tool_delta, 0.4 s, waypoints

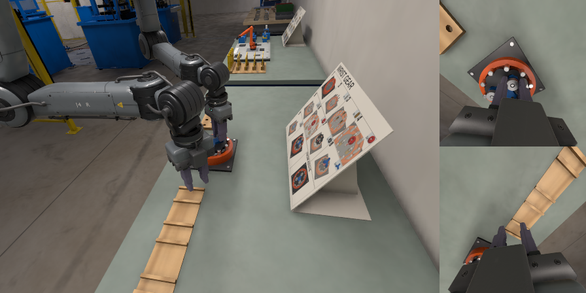R -87 388 390, 0 100 0, -83 0 -56, 32. L -32 430 650, -1 100 0, 56 0 -83, 24. Base. Camera 506, -4 59 80, 100 7 0

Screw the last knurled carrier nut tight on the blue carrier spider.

R500500500 L501500500500501604476 B500500500
